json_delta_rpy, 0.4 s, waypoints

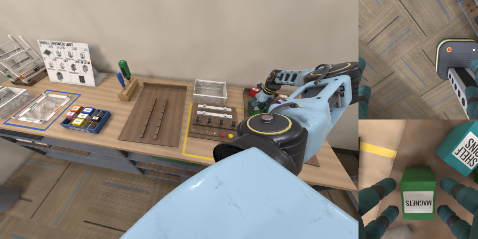R 170 -746 843, 0 -1 -100, -59 -81 0, 47, tips 19 -32 131, 19 31 131, -19 31 131, -19 -31 131. L 377 425 1143, 0 0 -100, 0 -100 0, 112, tips 19 66 131, 19 -66 131, -19 -66 131, -19 66 131. Base. Head -41 53. Camera 107 -50 1399, 45 -40 -80, -66 -75 0

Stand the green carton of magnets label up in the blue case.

{"right": {"position": {"x": 0.1, "y": -0.1, "z": 0.0}, "grip": 0.29, "thumb": {"thumb_x": 0.0, "thumb_y": 7.7, "thumb_z": 0.1}, "index": {"index_x": 0.0, "index_y": -8.2, "index_z": 0.1}, "middle": {"middle_x": 0.0, "middle_y": -6.5, "middle_z": 0.1}, "ring": {"ring_x": 0.0, "ring_y": 6.5, "ring_z": 0.1}}, "left": {"position": {"x": 0.1, "y": -0.2, "z": 0.0}, "rotation": {"roll": 0.1, "pitch": -0.1, "yaw": 0.0}}, "head": {"pan": 0.2, "tilt": 0.0}}
